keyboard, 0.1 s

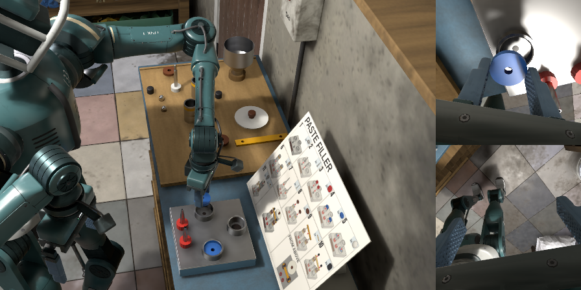R -227 838 567, 0 100 0, -30 0 -95, 110. L -6 1124 933, -1 100 1, -33 1 -95, 43. Base. Camera 1227, 2 71 71, 100 -3 0

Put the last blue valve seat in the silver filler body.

L> d1 f4 s3 x10
